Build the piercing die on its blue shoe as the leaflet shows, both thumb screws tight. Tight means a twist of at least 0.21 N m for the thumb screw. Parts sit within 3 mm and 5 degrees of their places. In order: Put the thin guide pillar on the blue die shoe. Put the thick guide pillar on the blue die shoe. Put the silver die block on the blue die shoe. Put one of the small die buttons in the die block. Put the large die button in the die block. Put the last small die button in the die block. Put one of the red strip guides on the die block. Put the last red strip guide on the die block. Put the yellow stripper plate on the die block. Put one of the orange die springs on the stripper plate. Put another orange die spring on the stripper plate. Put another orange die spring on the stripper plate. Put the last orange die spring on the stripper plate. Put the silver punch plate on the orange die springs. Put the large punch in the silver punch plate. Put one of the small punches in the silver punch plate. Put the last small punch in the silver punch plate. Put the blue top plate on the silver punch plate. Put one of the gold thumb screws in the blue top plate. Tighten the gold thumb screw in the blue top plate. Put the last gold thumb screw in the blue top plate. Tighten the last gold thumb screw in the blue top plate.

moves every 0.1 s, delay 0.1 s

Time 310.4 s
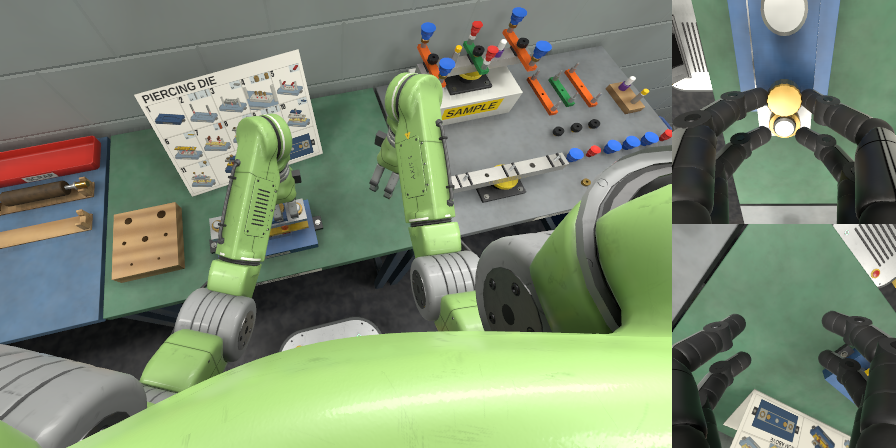C568 R529664351500600500449500414061t518462646i518538647m482538647r482462647e539620276 L466672336500600500479500598023t518519648i518480648m482485647r482515647e451627262 E487567

Lt500484492i500524488m500518490r500482490
Lt500477488i500533482m500525485r500475485
Li500531484m500519489r500481489
Lt500474488i500534483m500519490r500481490
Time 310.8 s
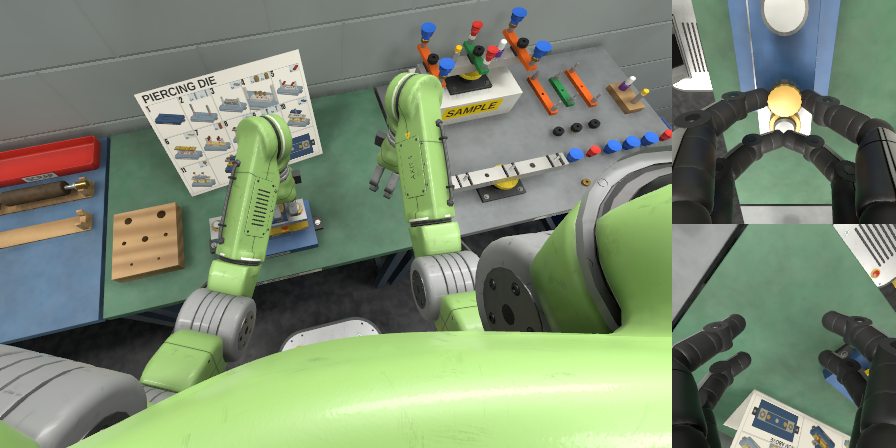C568 R529664351500600500449500414061t518462646i518538647m482538647r482462647e540620276 L466672336500600500479500598021t518518646i518481646m482495641r482505641e451627262 E487567

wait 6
L500499498500505500500
L500499497500511500500
L500499496500513500500
L500499497500512500500
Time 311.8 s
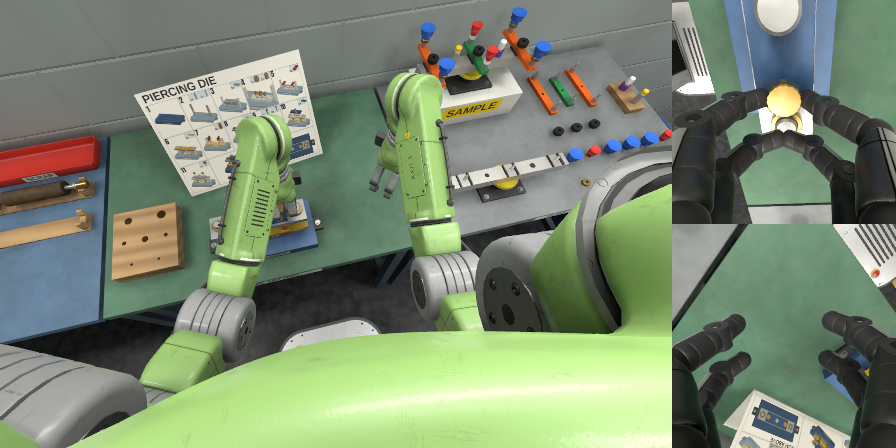C568 R529664351500600500449500414061t518462646i518538647m482538647r482462647e539620276 L466672335500600500489500599021t519518646i518481646m482495641r482505641e451627262 E487567

L499499497500508500500
L499499498
hold
hold
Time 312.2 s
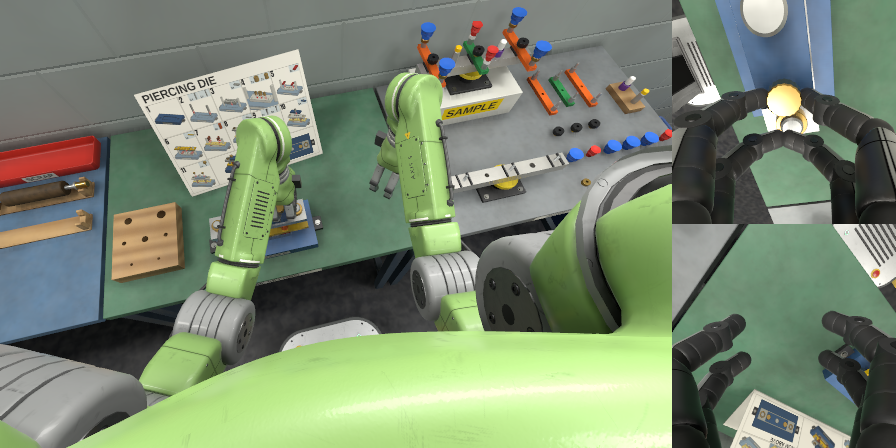C568 R529664351500600500449500414061t518462646i518538647m482538647r482462647e539620276 L466672335500600499498501600021t520518646i518481646m482495641r482505641e451627261 E487567

L499499498501509500500
L499499496501518500500
L499499496500521501500
L498499496500521501500
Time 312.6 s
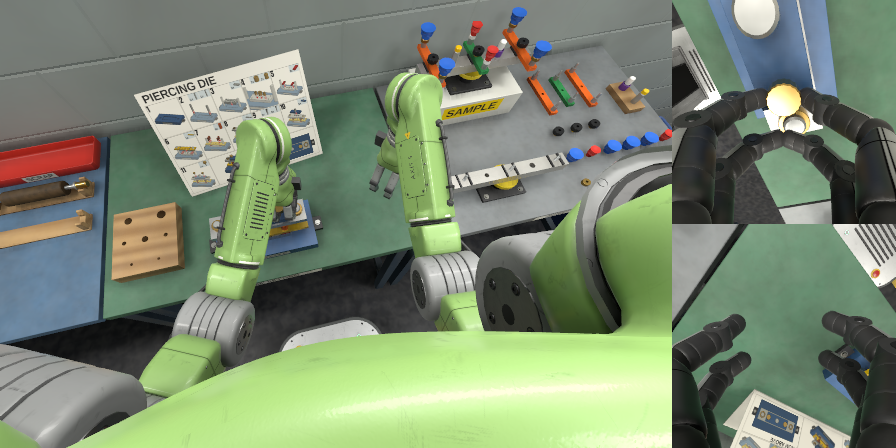C568 R529664351500600500449500414061t518462646i518538647m482538647r482462647e539620276 L466672334500600500513500599021t520518646i518481646m482495641r482505641e451626260 E487567

L498499496500521500500
L500499496500521499500t498476489i501535482
L500499495500521500500i501535482
L501499495500519500500t499482493i501527488m500514493r500486493
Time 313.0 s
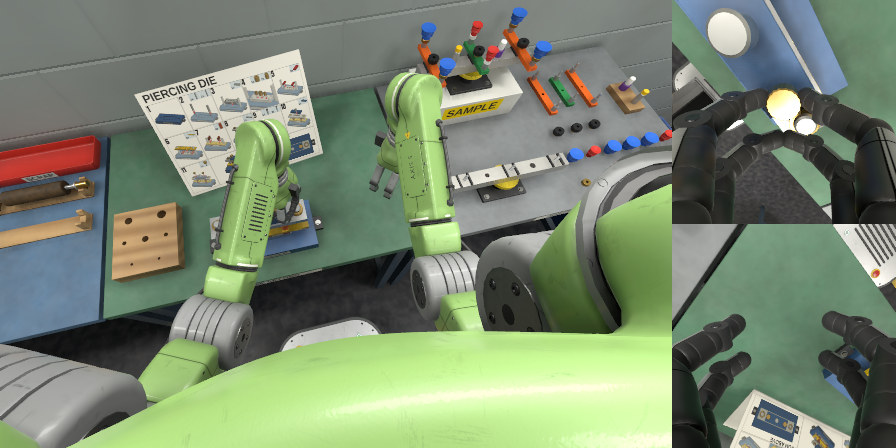C568 R529664351500600500449500414061t518462646i518538647m482538647r482462647e540620276 L465672333500600500542500591020t520517646i518481646m482495641r482505641e451625259 E487567

L502499496500512500500t500494498i500509497m500505498r500495498
Lt500501500i500499500m500499500r500501500
Lt500502500i500498500
Lt499502500i500498500m500499500r500501500
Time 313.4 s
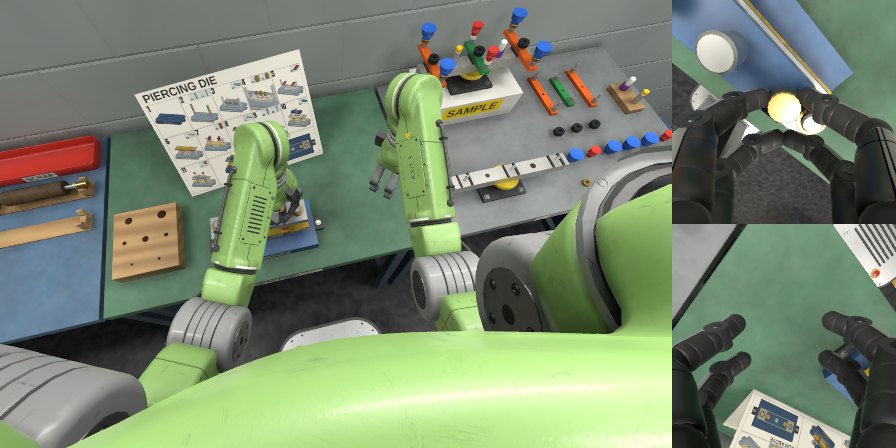C568 R529664351500600500449500414061t518462646i518538647m482538647r482462647e540620276 L465672333499600500554500584023t520519647i518480647m482493642r482507642e451625258 E487567

Lt500502500i500498500m500498500r500502500
Lt499505500i500495500m500492501r500508501
L500499499t499505500i500494500m500488503r500513503
Lt499503500i500496500m500487504r500513504
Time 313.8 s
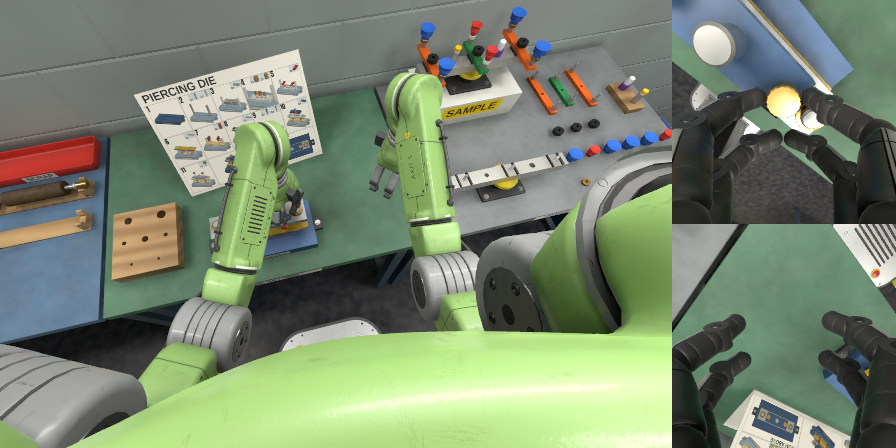C568 R529664351500600500449500414061t518462646i518538647m482538647r482462647e539620277 L465672333499600500554500584031t520523647i518476647m482488643r482511643e450625258 E487567

Li500500499m500490503r500510503
Li500502500
Lm500497501r500503501
Lm500498500r500502500
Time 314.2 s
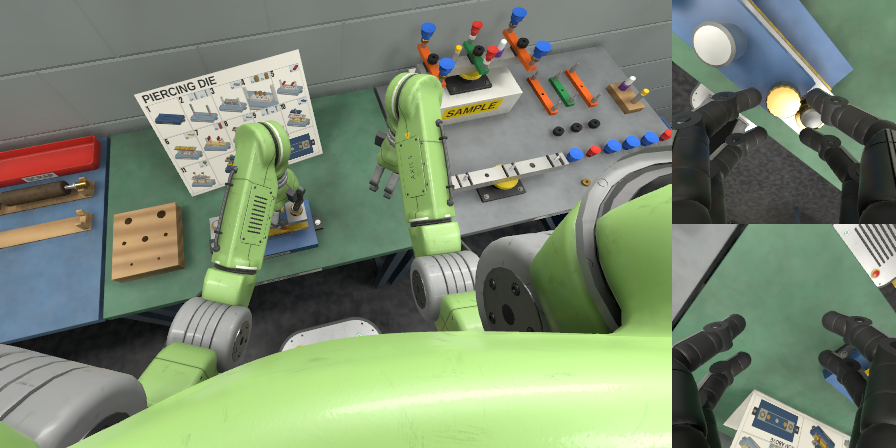C568 R529664351500600500449500414061t518462646i518538647m482538647r482462647e539620277 L465672333499600500554500584034t519525647i518475647m482476646r482524646e450625258 E487567

hold
Lm500499500r500501500
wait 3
L500498499
L498490499
L496480498
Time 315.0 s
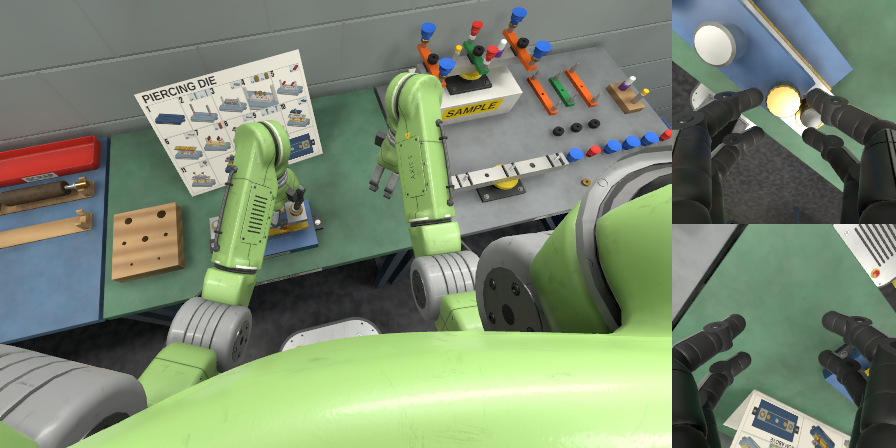C568 R529664351500600500449500414061t518462646i518538647m482538647r482462647e539620276 L465671333499600500554500584034t519525647i518475647m482475646r482525647e450624258 E487567

L490475497500497500500
L483477496500495500500
L472484494500492500500
L464492493499489500500
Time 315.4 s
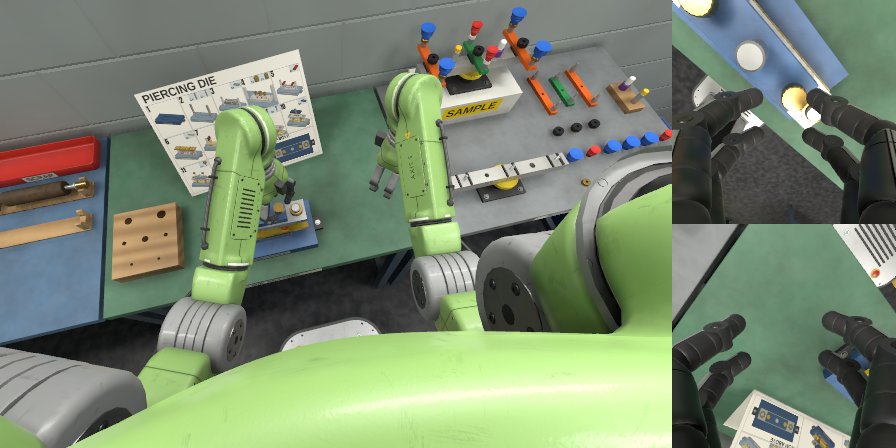C568 R529664351500600500449500414061t518462646i518538647m482538647r482462647e539620277 L458662331500600501548500588034t519525647i518475647m482475646r482525647e448620257 E487567

L462498493499488500500
L465503493500490500500
L473504494500492500500
L482504496500495501500
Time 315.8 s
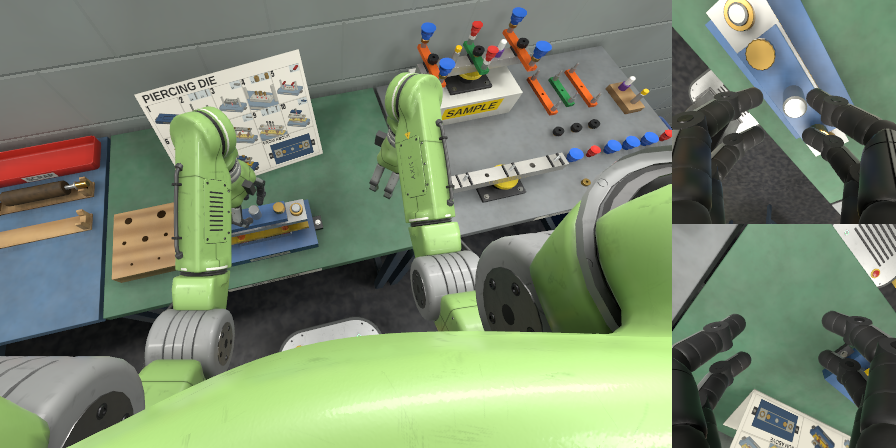C568 R529664351500600500449500414061t518462646i518538647m482538647r482462647e540620277 L443662329501600500534500594034t519525647i518475647m482475646r482525647e446621255 E487567

L491502498
L498500499500499501500
hold
hold
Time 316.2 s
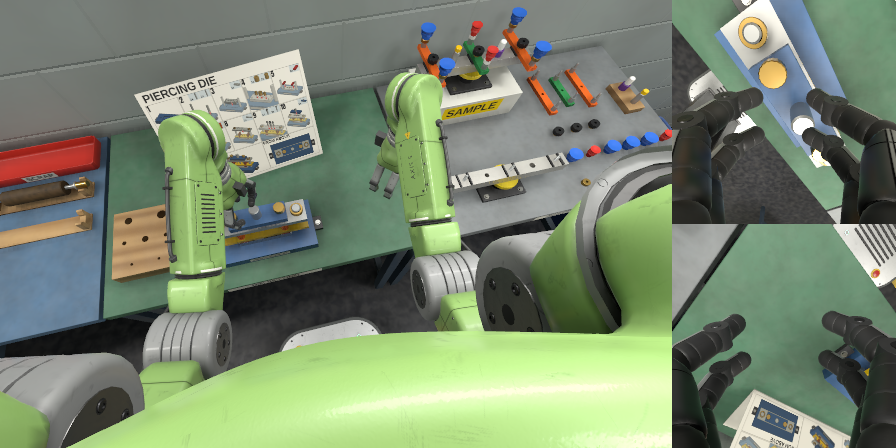C568 R529664351500600500449500414061t518462646i518538647m482538647r482462647e540620277 L441663329500600500532500595034t519525647i518475647m482475646r482525647e445621254 E487567

L496495497t500502500i500497500m500497500r500503500
L491491495t500508500i500492500m500492500r500508500
L484489493t500513500i500486500m500487500r500514500
L478490490t500515500i500485500m500485500r500515500
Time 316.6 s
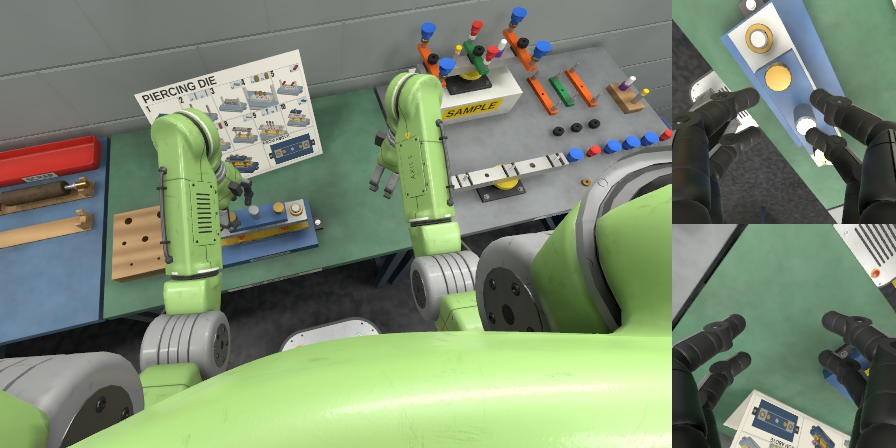C568 R529664351500600500449500414061t518462646i518538647m482538647r482462647e540620276 L437660327500600500532500595048t519533647i518468647m482468647r482532647e444619253 E487567

L471491488r500511500
L467492486
L464492485m500497500
L462493484
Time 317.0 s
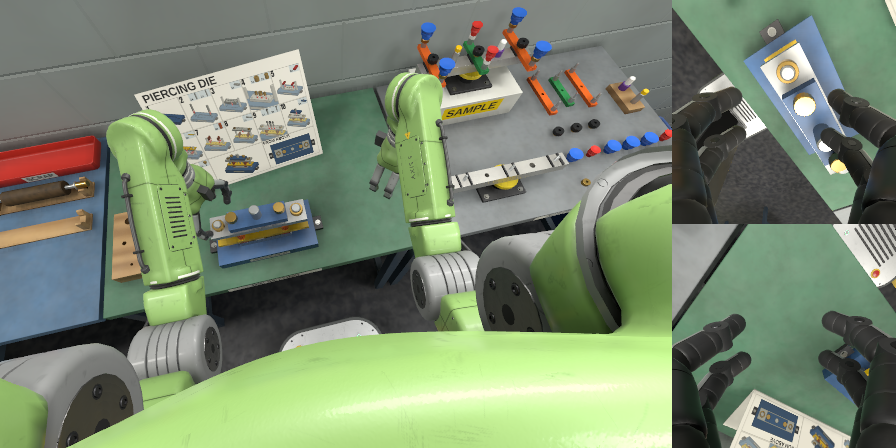C568 R529664351500600500449500414061t518462646i518538647m482538647r482462647e540620277 L424656322500600500532500595069t519543647i518458647m482458647r482542647e442616250 E487567

L460494484i500499500
L460494484
L463495485
L466496486
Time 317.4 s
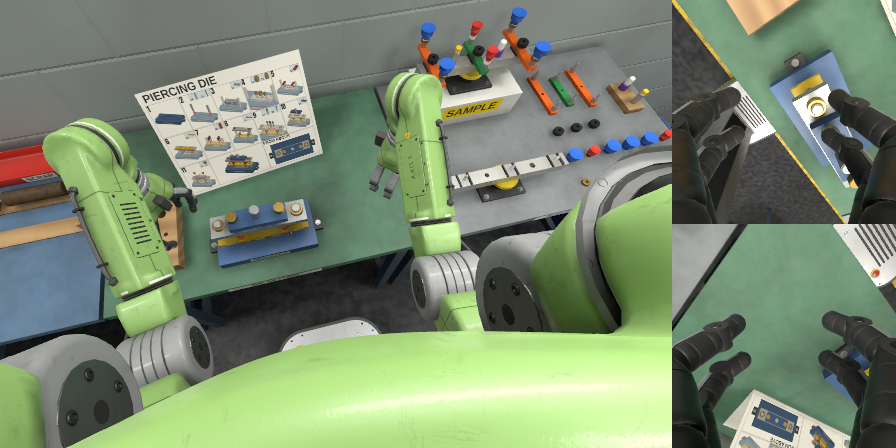C568 R529664351500600500449500414061t518462646i518538647m482538647r482462647e540620277 L407654315500600500532500595069t519543647i518457647m482457647r482542647e440614249 E487567

L470496487
L475497489
L482498492
L489498495
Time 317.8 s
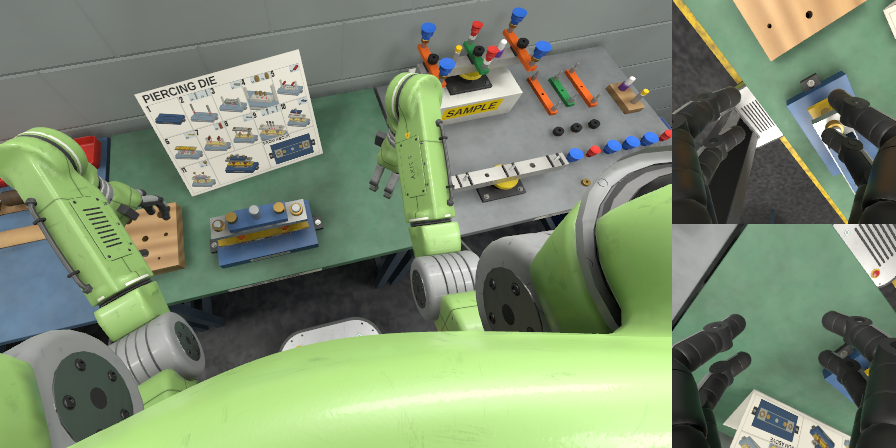C568 R529664351500600500449500414061t518462646i518538647m482538647r482462647e540620277 L396653311500600500532500595069t519543647i518457647m482457647r482542647e437612250 E487567

L495499497
hold
hold
hold
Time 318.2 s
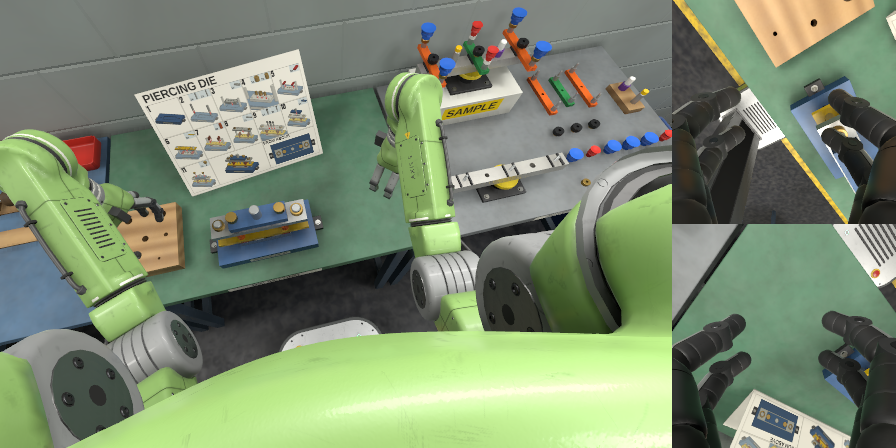C568 R529664351500600500449500414061t518462646i518538647m482538647r482462647e540620277 L394653310500600500532500595069t519543647i518457647m482457647r482542647e437612250 E487567

hold
hold
hold
hold
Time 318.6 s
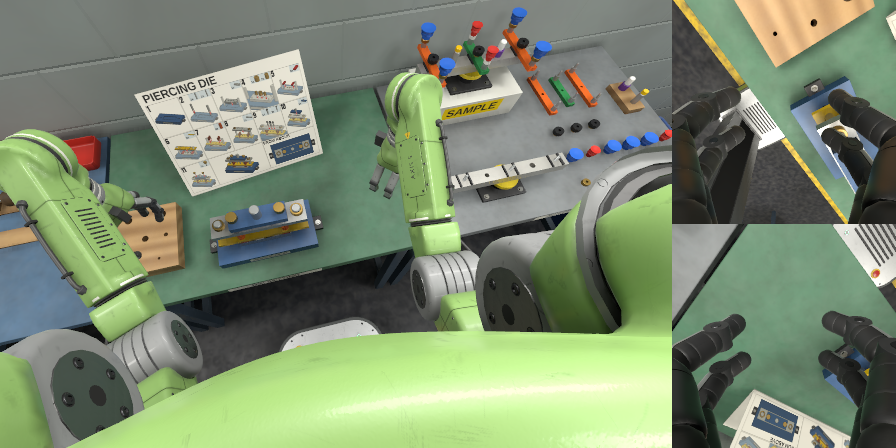C568 R529664351500600500449500414061t518462646i518538647m482538647r482462647e540620277 L394653310500600500532500595069t519543647i518457647m482457647r482542647e437612250 E487567

L501499499
hold
hold
hold
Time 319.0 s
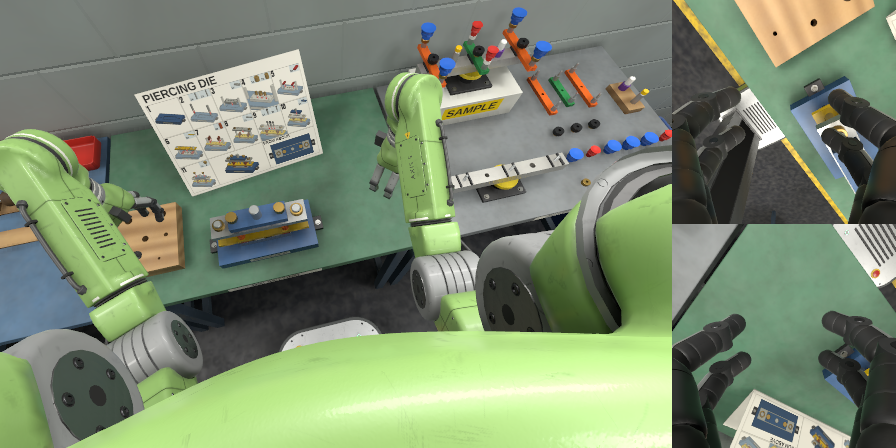C568 R529664351500600500449500414061t518462646i518538647m482538647r482462647e540620277 L395653310500600500532500595069t519543647i518457647m482457647r482542647e437612250 E487567

done
